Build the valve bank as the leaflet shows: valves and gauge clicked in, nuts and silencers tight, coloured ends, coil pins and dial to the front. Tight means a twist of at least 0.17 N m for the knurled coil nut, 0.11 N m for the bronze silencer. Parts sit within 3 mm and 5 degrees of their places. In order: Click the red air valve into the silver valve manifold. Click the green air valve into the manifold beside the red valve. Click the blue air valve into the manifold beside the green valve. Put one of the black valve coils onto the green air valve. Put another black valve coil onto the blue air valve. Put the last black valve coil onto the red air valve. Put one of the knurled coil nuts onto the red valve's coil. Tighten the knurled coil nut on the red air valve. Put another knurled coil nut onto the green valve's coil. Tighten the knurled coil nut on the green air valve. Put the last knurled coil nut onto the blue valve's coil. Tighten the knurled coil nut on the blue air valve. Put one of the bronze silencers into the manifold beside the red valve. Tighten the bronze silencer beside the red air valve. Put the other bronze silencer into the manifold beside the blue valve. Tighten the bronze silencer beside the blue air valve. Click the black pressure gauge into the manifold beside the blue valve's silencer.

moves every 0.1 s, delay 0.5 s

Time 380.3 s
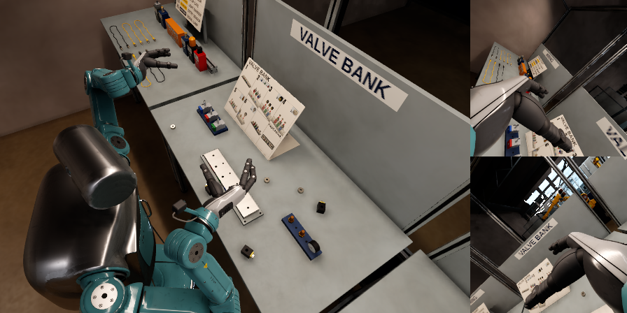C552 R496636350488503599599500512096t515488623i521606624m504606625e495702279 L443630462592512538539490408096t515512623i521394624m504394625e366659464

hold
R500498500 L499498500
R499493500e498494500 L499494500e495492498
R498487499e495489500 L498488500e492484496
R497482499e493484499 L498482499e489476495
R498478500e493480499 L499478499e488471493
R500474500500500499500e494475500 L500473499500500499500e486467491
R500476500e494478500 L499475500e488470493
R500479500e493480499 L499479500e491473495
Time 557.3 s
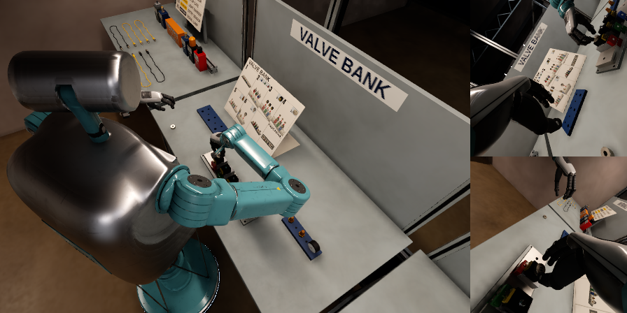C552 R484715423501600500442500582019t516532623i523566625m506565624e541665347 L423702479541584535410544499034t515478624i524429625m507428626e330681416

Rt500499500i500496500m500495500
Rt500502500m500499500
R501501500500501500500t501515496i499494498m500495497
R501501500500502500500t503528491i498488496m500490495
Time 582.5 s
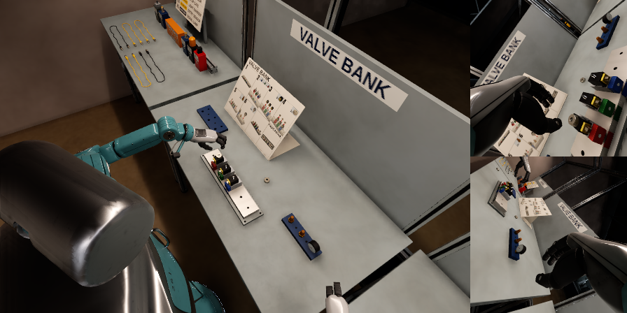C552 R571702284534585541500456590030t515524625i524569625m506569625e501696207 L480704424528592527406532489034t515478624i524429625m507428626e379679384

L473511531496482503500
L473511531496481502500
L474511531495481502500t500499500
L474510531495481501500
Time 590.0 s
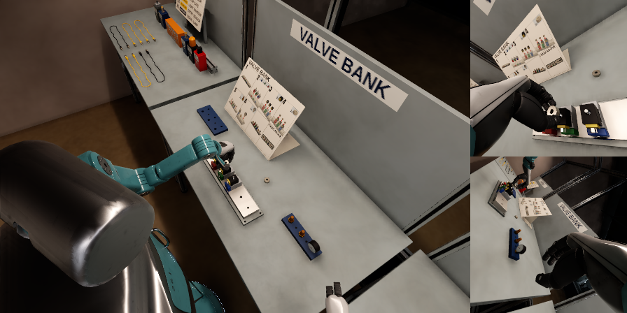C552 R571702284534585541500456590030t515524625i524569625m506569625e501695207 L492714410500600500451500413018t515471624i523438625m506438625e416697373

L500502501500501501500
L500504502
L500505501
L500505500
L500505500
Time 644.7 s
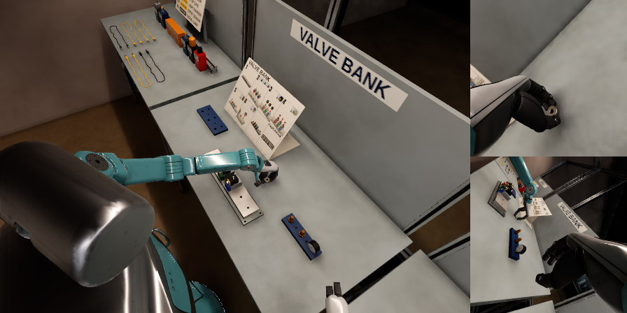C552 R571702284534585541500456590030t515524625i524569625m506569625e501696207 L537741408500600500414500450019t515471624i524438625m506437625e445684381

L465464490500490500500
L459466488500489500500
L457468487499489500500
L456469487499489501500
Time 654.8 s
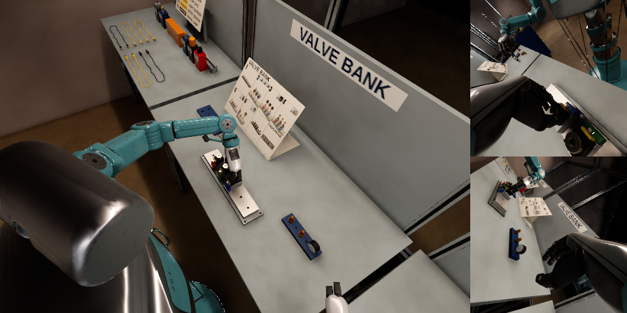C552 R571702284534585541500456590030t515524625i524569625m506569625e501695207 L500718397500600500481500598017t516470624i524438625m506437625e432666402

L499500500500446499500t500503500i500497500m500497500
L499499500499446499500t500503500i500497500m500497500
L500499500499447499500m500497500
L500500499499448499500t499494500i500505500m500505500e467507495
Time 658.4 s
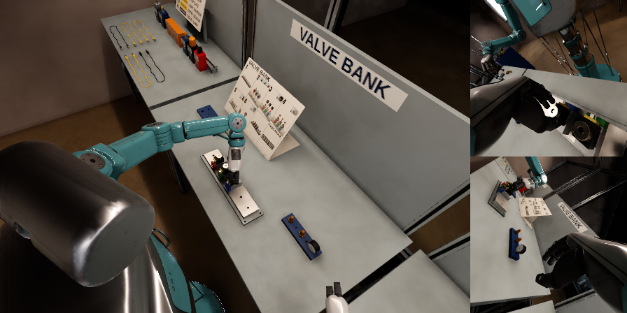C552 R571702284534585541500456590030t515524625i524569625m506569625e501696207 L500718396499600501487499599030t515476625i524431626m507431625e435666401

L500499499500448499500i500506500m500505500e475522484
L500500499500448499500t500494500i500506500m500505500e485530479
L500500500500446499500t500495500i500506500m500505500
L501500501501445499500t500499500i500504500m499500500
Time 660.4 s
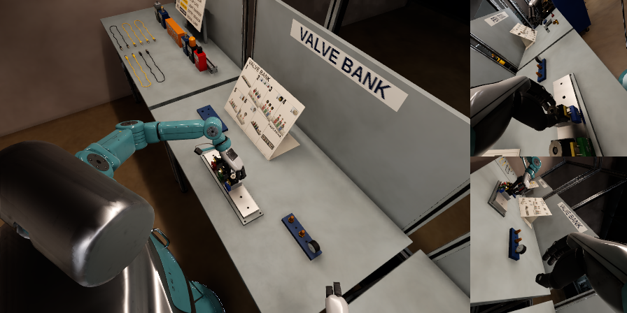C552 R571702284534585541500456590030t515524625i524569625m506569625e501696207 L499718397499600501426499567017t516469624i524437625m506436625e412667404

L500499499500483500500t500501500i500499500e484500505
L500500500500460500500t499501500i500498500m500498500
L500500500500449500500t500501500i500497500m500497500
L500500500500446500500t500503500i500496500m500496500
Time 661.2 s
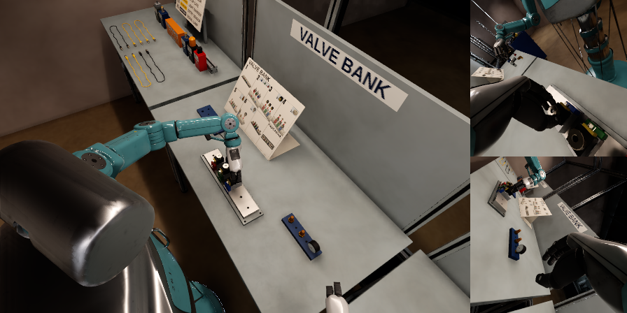C552 R571702284534585541500456590030t515524625i524569625m506569625e501695207 L500718397499600501451499587022t516472625i524435626m506434625e423667403

L500500500500446499500t500499500i500506500m500506500
L501500501501445499500t500500499i499501499m500506499
L501500501501444499500t501494498i499503499m500502499
L500500501501445500500t502488497i499503499m500502498
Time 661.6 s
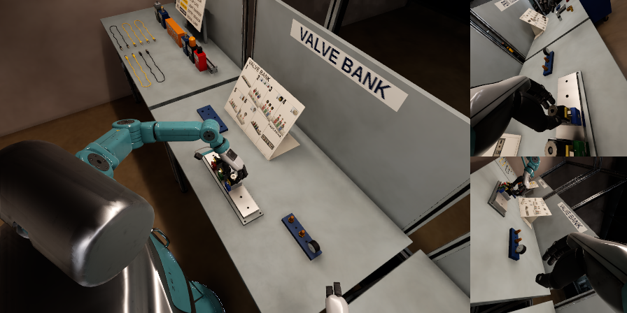C552 R571702284534585541500456590030t515524625i524569625m506569625e501695207 L500718396499600501404499528022t516471625i524435626m506433626e406668403

L499500500500476500500t502484496i499505499m500503498
L500500500501520500500
L500500501501547501500i499506498
L500500501500555501500t502487496m500504498
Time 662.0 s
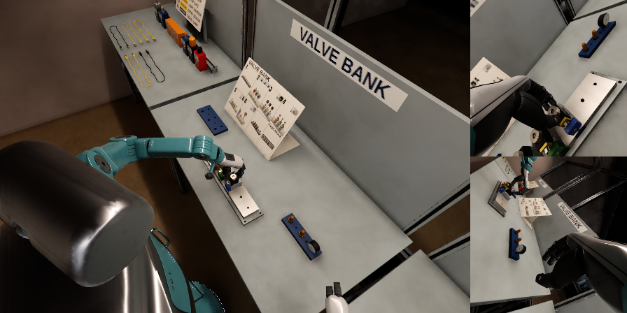C552 R571702284534585541500456590030t515524625i524569625m506569625e501695207 L500718396500600500408500460019t514472625i524438626m506437626e405677396

L501500500499554500500t501488497
L501500500499552500500
L500500500499551500500e517480515
L500500501499552500500
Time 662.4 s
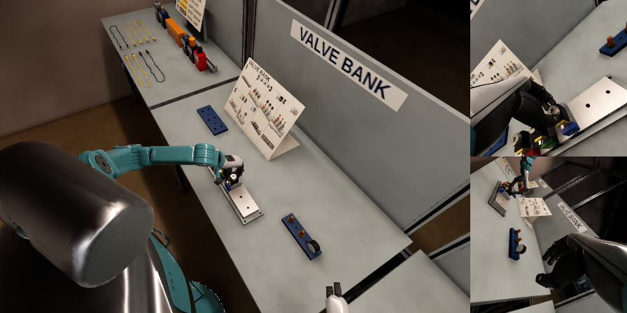C552 R571702284534585541500456590030t515524625i524569625m506569625e501695207 L500718396500600501413500451017t515469625i524437626m506437625e408683392

L501500501500553500500
L501500500500554500500
L501500499500555500500
L501500499500556500500
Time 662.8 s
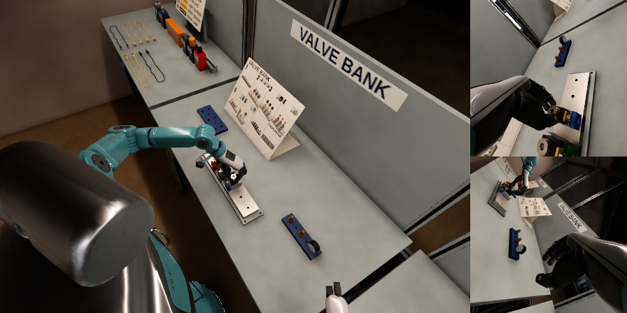C552 R571702284534585541500456590030t515524625i524569625m506569625e501696207 L500718396499600501406499535017t515469625i524438625m506437625e407668403

L500499499500546501500t500493498i499504499m500502499
L500499499500523501500t500499500i500501500m500501500
Lt500501500i500499500m500499500
Lt500501500i500498500m500498500
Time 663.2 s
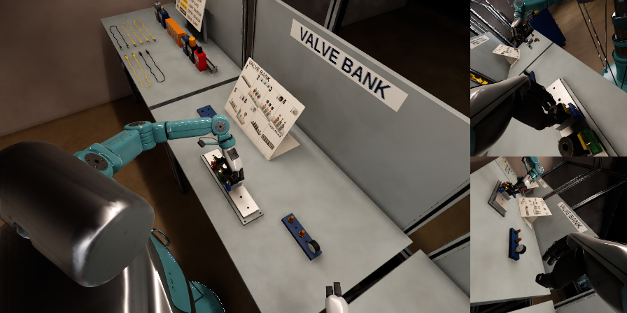C552 R571702284534585541500456590030t515524625i524569625m506569625e501696207 L500718397500600501450499586017t516469625i524437626m506437625e419668403

Lt500501500i500497500m500497500
Lt500502500i500497500m500497500
Lt499506499i500495500m500495500
Lt499505499m500497500
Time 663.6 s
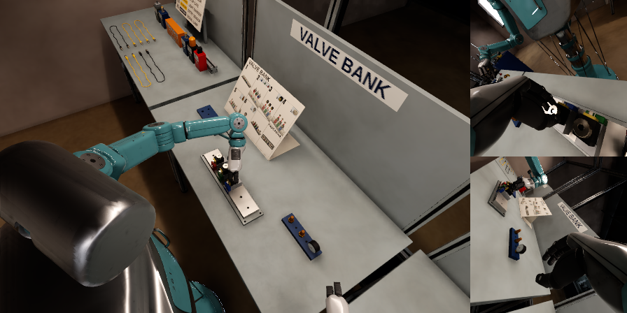C552 R571702284534585541500456590030t515524625i524569625m506569625e501696207 L500718397501600500498500600019t516471625i524436626m506437625e437666400

L500501500500484500500t499503499
L500501500500462500500
L499500501500449500500t500499500e449504510
L499499501500445500500
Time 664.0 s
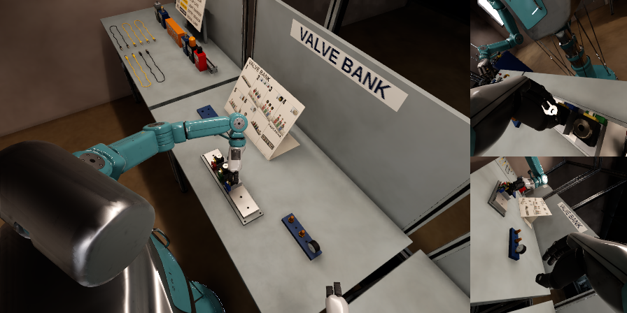C552 R571702284534585541500456590030t515524625i524569625m506569625e501696207 L500718396500600500498500600024t516473625i524434626m506434625e437665400

L500499500500445499500
L500500499500447499500i500502499
L500500499499448499500t500495500i500506499m500504500e468510493
L500500499499448499500i500506500e478527481
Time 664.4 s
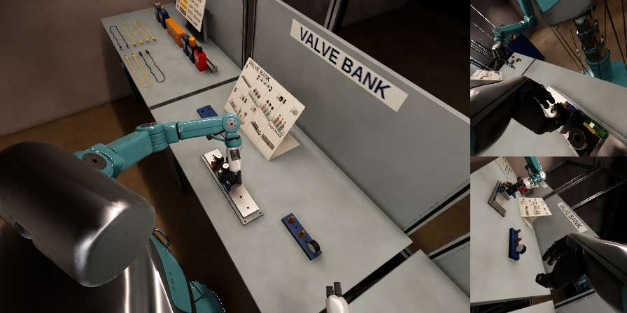C552 R571702284534585541500456590030t515524625i524569625m506569625e501696207 L500718397499600501455499589031t515476624i524430626m506431625e424667403

L500500500500447499500m500504500
L500499501501445499500t500496500i500504500m500504500e500531476
L501499501501445499500t500496500i500505500m500504500
L500500501501444500500t500501500i499501500m501500500
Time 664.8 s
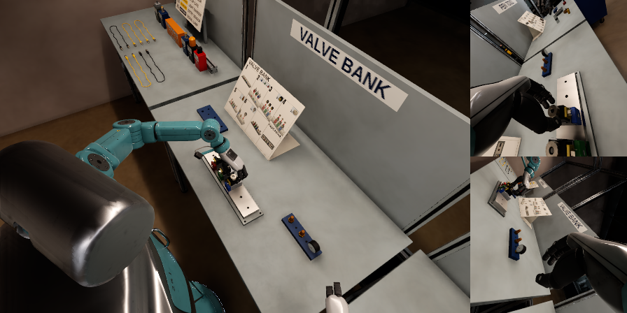C552 R571702284534585541500456590030t515524625i524569625m506569625e501696207 L500718396499600501405498531028t515475624i524432625m506432625e407668403

L500500500501468500500t501496499i499501499m500501499
L500500500501512500500t502492498i499503499m500502499
L499500501501544501500t502489497i499504498m499504498
L499500501500554501500
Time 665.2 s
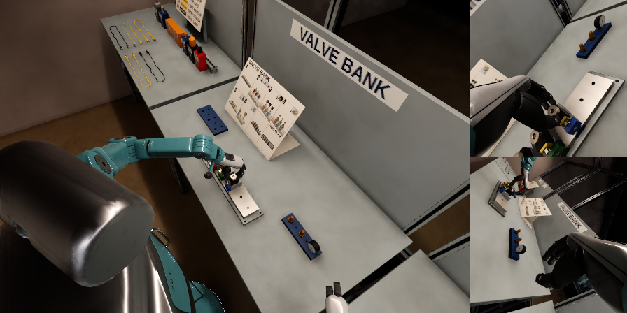C552 R571702284534585541500456590030t515524625i524569625m506569625e501695207 L500718396500600499411500454019t515471625i524437626m506436625e406682393

L500500500500555500500t499490497i499506498m500505498
L501499500499554499500m500504499e503469523
L501499501499553500500e515470521
L500499501499552500500i499505499
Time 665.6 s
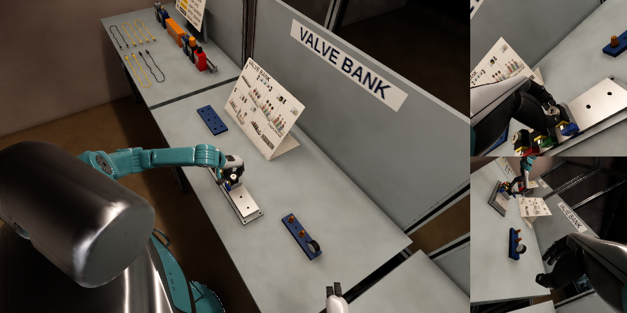C552 R571702284534585541500456590030t515524625i524569625m506569625e501695207 L500718396500600500410500456018t516470624i524437625m506436625e406681393

L500499501500551500500
L501499500500553500500
L501500500499555500500
L501499500499556500500
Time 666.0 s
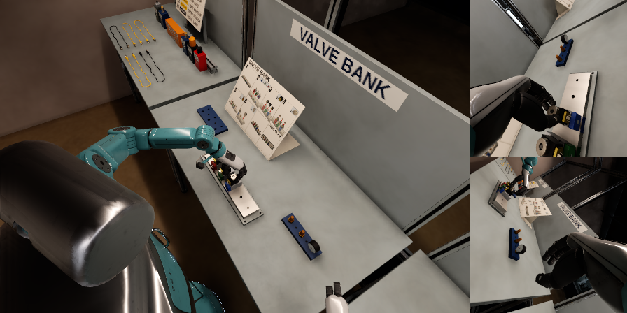C552 R571702284534585541500456590030t515524625i524569625m506569625e501696207 L500718396499600501406499533017t516470624i524438625m506437625e407668403

L501499500500549500500t499494499i500504499m500503499
L501499499500529501500t500499500i500501500m500501500
L501499499500503501500t500501500i500499500m500499500
L500500500501475500500t500501500i500498500m500498500
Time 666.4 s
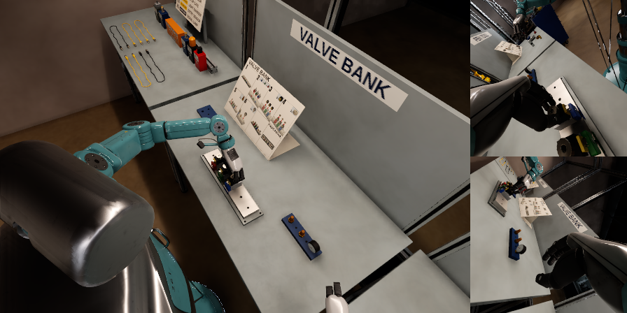C552 R571702284534585541500456590030t515524625i524569625m506569625e501695207 L500718397500600501455499589017t516469624i524437625m506437625e424667403

L500500500501455500500t499501500i500497500m500497500e455505510
L499500500500447500500t500502500i500497500m500497500
L500500500499445499500t500503500i499497500m500497500
L500500500500446499500i500497500m500497500
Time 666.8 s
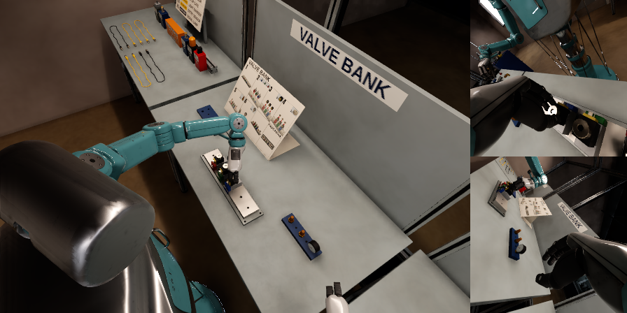C552 R571702284534585541500456590030t515524625i524569625m506569625e501695207 L500718396500600500497500600019t516471624i524437625m506437625e436665401

L500500499500447499500t499496500i500504500m500503500e463502499
L500500498499448499500t499494500e473518488
L500500499500448499500i500506500e483529480
L500500500500446499500t500500499i500506500m500504500
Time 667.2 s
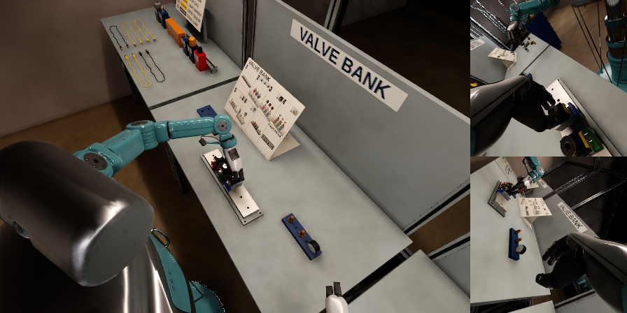C552 R571702284534585541500456590030t515524625i524569625m506569625e501695207 L500718397499600501438499578024t516473624i524434625m506434625e421667403

L500500501500445499500t501497499i500501499m500501499
L501500501501444500500t501493498i499502499m500502499
L500500501501451501500t502489497i499503498m500504498
L500499501501489500500t502488498i499504499
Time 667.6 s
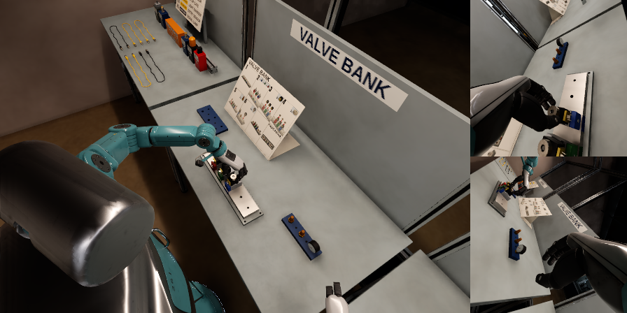C552 R571702284534585541500456590030t515524625i524569625m506569625e501696207 L500718396499600500400499503020t514471625i524436626m506435625e404673400

L500500501501531501500
L500500501500551501500i499504499
L500500501500555500500t500490497
L500500500500555500500i499505498
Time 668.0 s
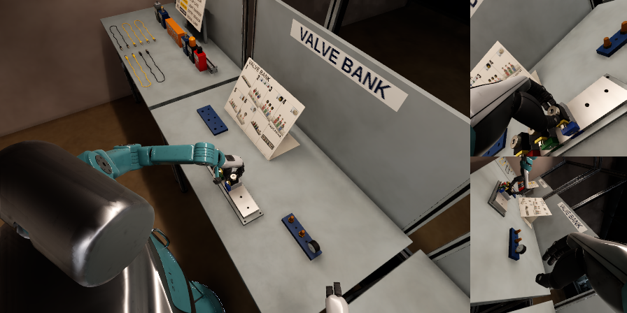C552 R571702284534585541500456590030t515524625i524569625m506569625e501696207 L500718396500600500422500438019t514471624i524438625m506436625e408683392

L501500500499554500500e510470521
L501500501499552500500e521476516
L501499501499550500500
L501500500499552500500
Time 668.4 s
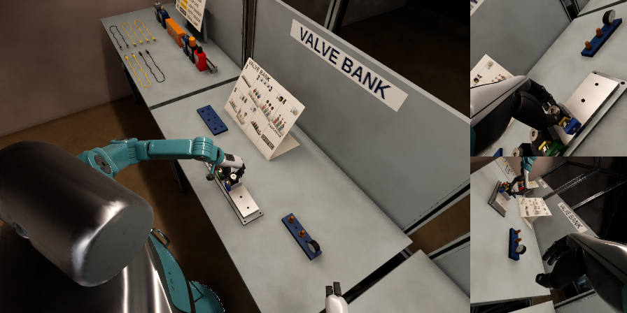C552 R571702284534585541500456590030t515524625i524569625m506569625e501696207 L500718396499600501401499485017t516469625i524437625m506437625e404675398

L501500500499554500500t498491497
L501499500500556500500
L501499499500556500500t498492498i499505499
L501499499500539500500t499496499i500502499m500501499
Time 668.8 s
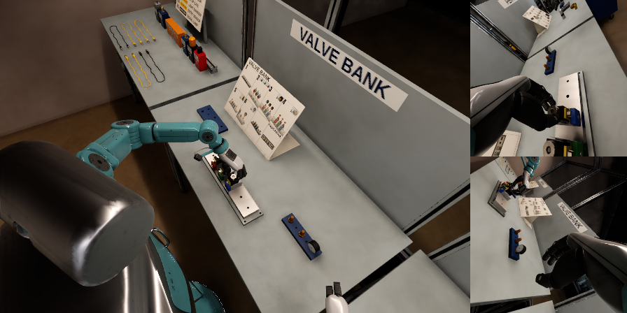C552 R571702284534585541500456590030t515524625i524569625m506569625e501696207 L499718397499600501413499549017t516469624i524437625m506437625e408667404

L501499499500517501500t501500500i500499500m500499500
Lt500501500
Lt500502500i500498500m500498500
Lt500502500i500498500m500498500
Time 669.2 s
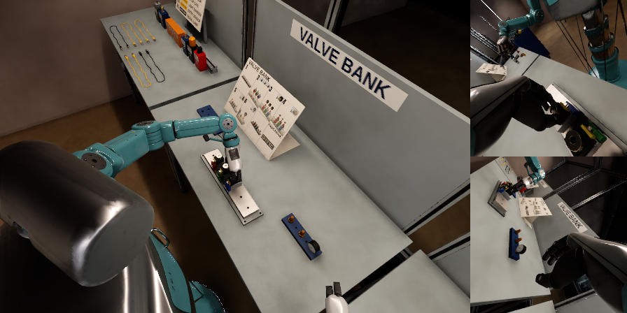C552 R571702284534585541500456590030t515524625i524569625m506569625e501695207 L500718397501600500484500599017t516469624i524437625m506437625e432666402

Lt500503500i500496500m500496500
Li500497500m500498500
L500500500500495500500t500502500m500498500
L500500500500475500500t499502500i500499500
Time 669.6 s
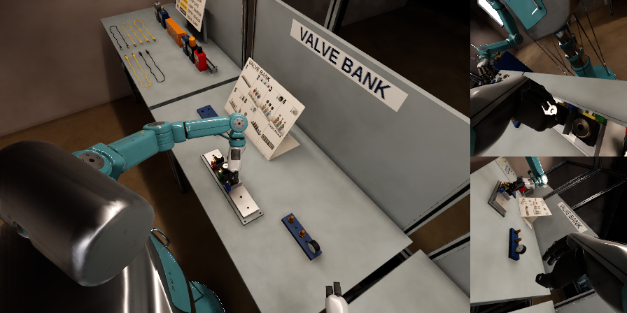C552 R571702284534585541500456590030t515524625i524569625m506569625e501695207 L500718397500600500499500600021t517471624i524435625m506435625e437665401

L499500501500455500500
L498500501500446500500i500499500m500499500e446503510
L499500500500445499500
L500500499500446499500
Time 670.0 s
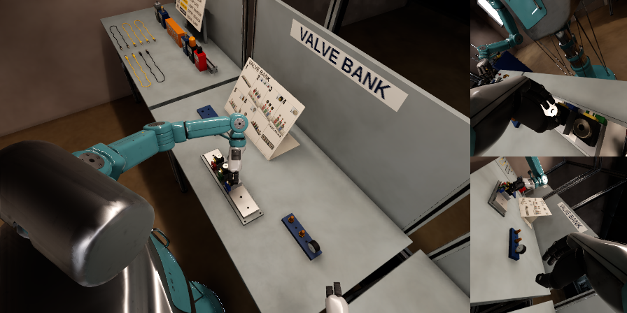C552 R571702284534585541500456590030t515524625i524569625m506569625e501695207 L500718396500600500496500600027t516474624i524432625m506432625e436665401

L500500499499447499500t499497500i500502500m500502500e462501499
L500500499499448499500t499495500i500504500m500504500e472517489
L500500500500448499500e482528481
L500500500500446499500t500496500i500504500m500504500
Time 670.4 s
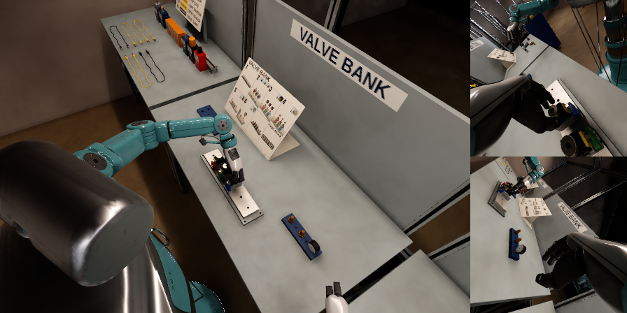C552 R571702284534585541500456590030t515524625i524569625m506569625e501695207 L500718397499600501431498573029t516475624i524431625m506431625e416667404

L500499500501445499500t500496500i500504500m500504500
L500500500501445500500t501501500i500504500
L501500500501449500500t501498499i499500500m500499500
L500500500501485500500t501494498i499501499m500500499
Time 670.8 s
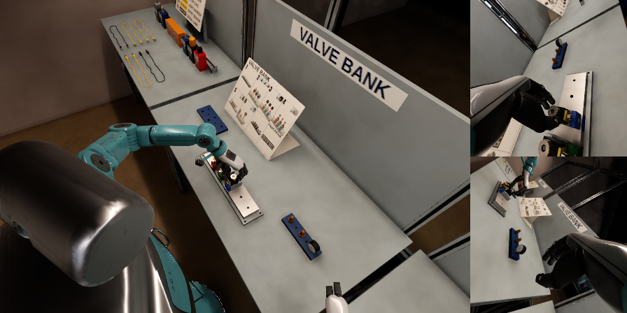C552 R571702284534585541500456590030t515524625i524569625m506569625e501695207 L500718396499600500401499514024t515472624i524433625m506434625e406669402

L500500500501528500500t502489497i499501499m500502499
L499501501500550501500t501489497i500503499m500504498
L499501501500555501500m500504499
L500500501500554500500t498492498i500504499
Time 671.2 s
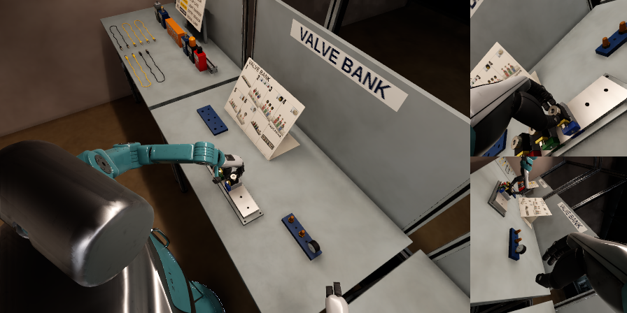C552 R571702284534585541500456590030t515524625i524569625m506569625e501695207 L500718396500600500426500432020t514472625i524437625m506437625e410685390

L501500501499552500500
L501500501499551500500e519480514
L501500501499551500500i499503499
L501500501500552500500
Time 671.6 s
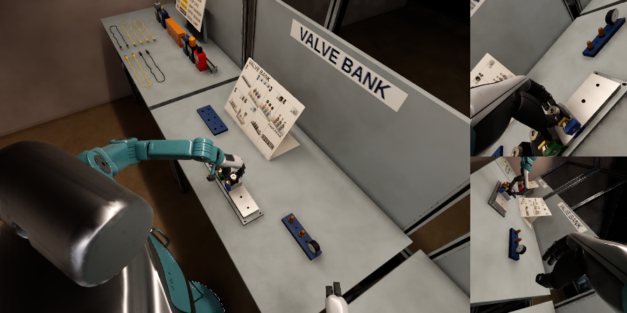C552 R571702284534585541500456590030t515524625i524569625m506569625e501695207 L500718396499600501402499482018t517469624i524437625m506436624e404675398

L501500500499554500500
L501500500499556500500
L501500500499556500500
L501499500500544500500t499496499i500501500m500502500
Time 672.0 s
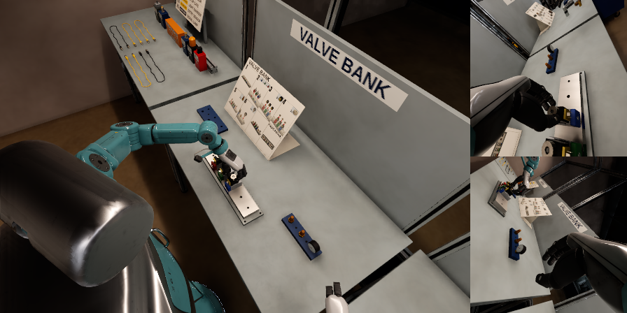C552 R571702284534585541500456590030t515524625i524569625m506569625e501695207 L499718396499600501416499554017t516470624i524437625m506437625e411667404

L501499499500522500500t500501500i500501500m500501500
L501499499500494500500i500499500m500499500
L500500500500468500500t500502500i500498500m500498500
L500500500500452500500t500502500i500497500m500497500e452505510
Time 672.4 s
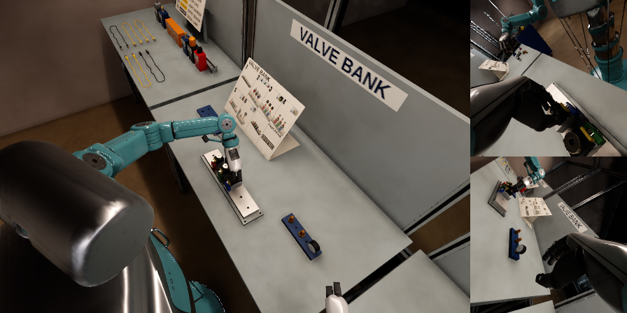C552 R571702284534585541500456590030t515524625i524569625m506569625e501695207 L499718397500600500479500598017t516469624i524437625m506436625e431666402

L499500500500446500500t500502500i500497500m500497500
L499500500500446499500t500502500
L500500500500447499500t499502500i500498500m500498500
L500500499499448499500t499495500i500503500m500504500e466507495
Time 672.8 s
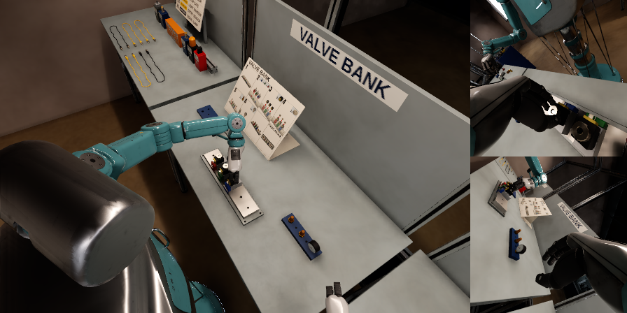C552 R571702284534585541500456590030t515524625i524569625m506569625e501695207 L500718397500600501485499599020t516472624i524436625m506436625e435666401

L501500498499448499500t499496500e476524483
L500500499500447499500t499496500e487531478
L500500501501445499500t500501500i500503500
L500500501501445500500i500503501m500499500
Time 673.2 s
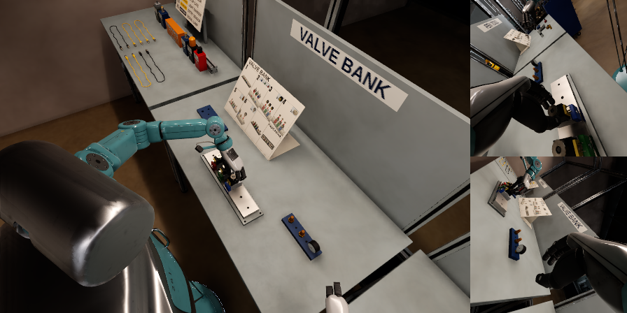C552 R571702284534585541500456590030t515524625i524569625m506569625e501696207 L500718397499600501414498551026t516474624i524433625m506433625e410667404

L501500501500444500500t501499500i500499500m500501500
L500500500500461500500t501494499i499500499m500503499
L500500500501503500500t501490498i499502499m500505499
L500501500501539501500t501489497i499503499m500505498
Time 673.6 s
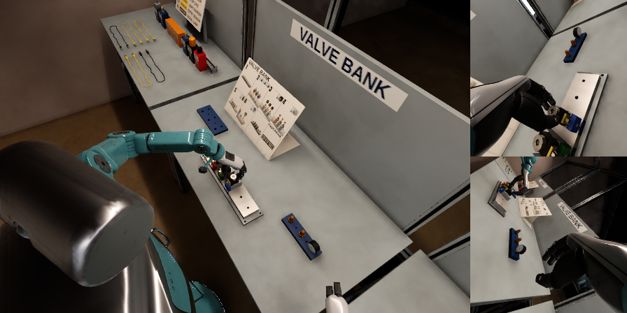C552 R571702284534585541500456590030t515524625i524569625m506569625e501695207 L500718396499600500401500487020t515471624i524436625m506435625e404674398

L499501501500553501500t501489497i500504499
L500500500500555500500t499490497m500504498
L500500500500554500500
L500500500499553500500e514470521
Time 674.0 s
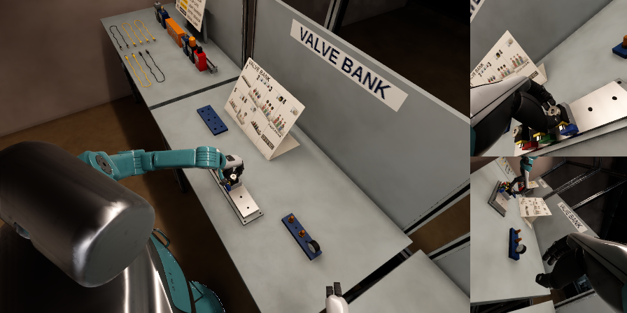C552 R571702284534585541500456590030t515524625i524569625m506569625e501696207 L500718396501600500427500432020t515471624i524436625m506436625e410686389

L501500501499552500500t499491498
L501500501499551500500
L501500500499552500500
L501500500500554500500
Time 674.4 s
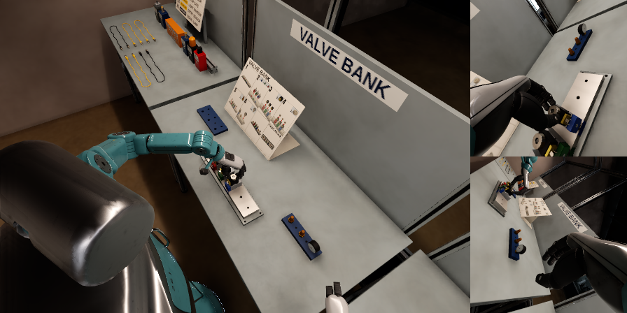C552 R571702284534585541500456590030t515524625i524569625m506569625e501696207 L500718396499600501400499500017t516469624i524437625m506437625e404675398

L500500499500556500500
L500500499500552501500
L500499499500533501500
L500499499
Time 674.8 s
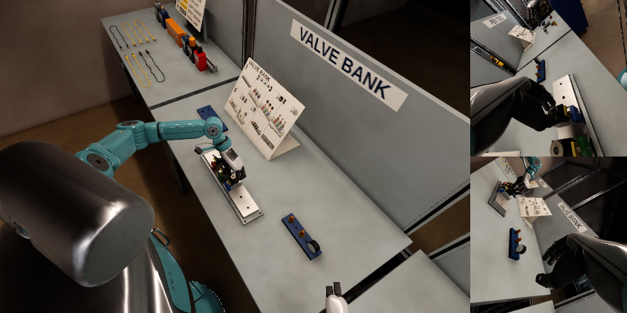C552 R571702284534585541500456590030t515524625i524569625m506569625e501696207 L500718397500600500435500576017t516469624i524437625m506437625e417668403

hold
hold
L500500499500498501500t499493498m500503499
L500500499500495500500t500498500i500501500m500501500
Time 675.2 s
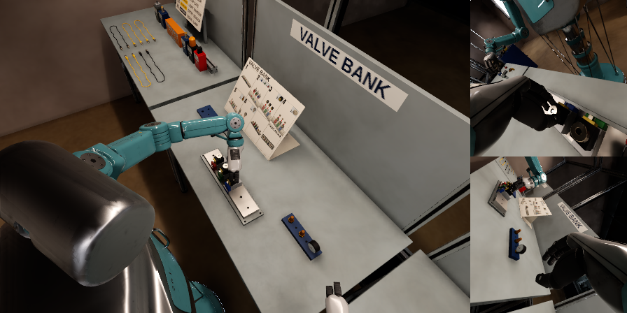C552 R571702284534585541500456590030t515524625i524569625m506569625e501696207 L500718397501600500497500600017t516469624i524437625m506437625e436665401

L500500499500491500500t500501500i500499500m500499500
L500500500500487500500t500501500i500498500m500498500
L500500500500479500500t500501500i500497500m500498500e479501506
L500500500500470500500t500502500i500497500m500497500
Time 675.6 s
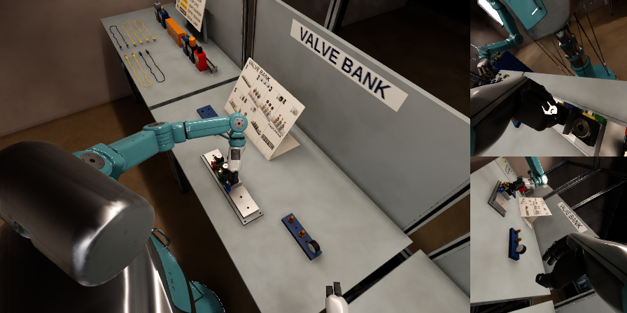C552 R571702284534585541500456590030t515524625i524569625m506569625e501696207 L500718397500600500498500600017t516469624i524437625m506437625e437665400

L499500500500460500500t501503500i500497500m500497500
L499500500500452500500i500499500
L499500501500449500500t500502500i500499500m500498500
L500500500500449499500t499496500i500500501m500501501
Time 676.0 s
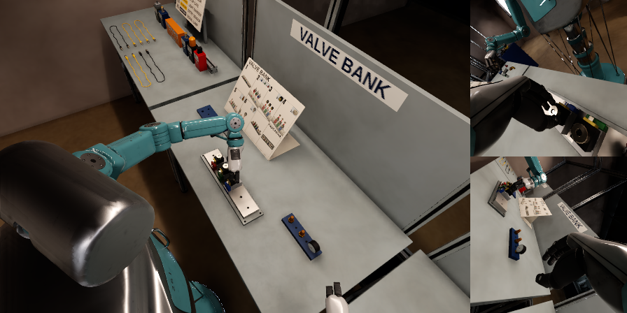C552 R571702284534585541500456590030t515524625i524569625m506569625e501696207 L500718396500600500477500597022t515472625i524435625m506435625e431666402

L500500500500450499500t499494500i500503501m500504501
L500500500500451499500e478506495
L500500500500451499500t500494500i500506500m500506500
L501500499500451499500t500499500i500507500m500506500
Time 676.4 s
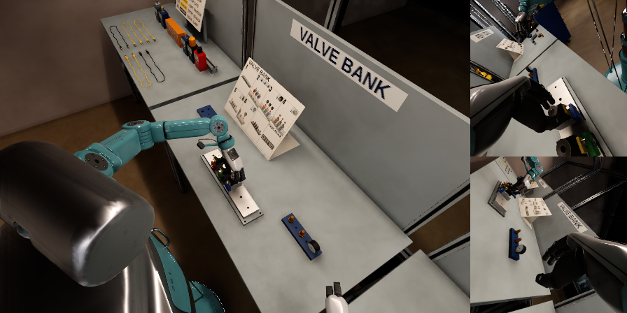C552 R571702284534585541500456590030t515524625i524569625m506569625e501696207 L500718397499600501428499570027t516475625i524433625m506432625e418667404

L501500500500476499500t501497499i499502499m500502499
L500500500500516500500t502493498i499502499m500503498
L499501500500542501500t503487496i499502498m500504497e502474515
L500500501500547500500i499504499
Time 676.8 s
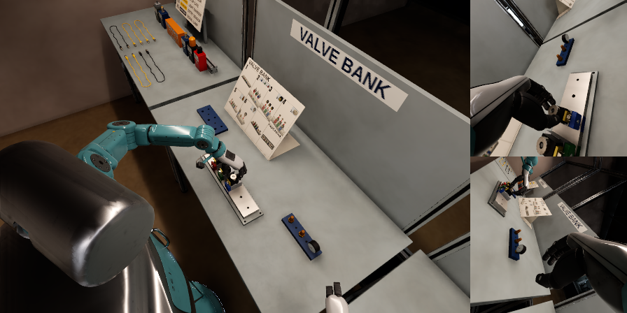C552 R571702284534585541500456590030t515524625i524569625m506569625e501696207 L499718397499600500400499504020t515470625i524435626m506435626e405667403

L500499501500547500500t501489497i499505499m500505498
L501499500500549500500t499490497
L501499499499550500500i499506498
L500499499499552500500
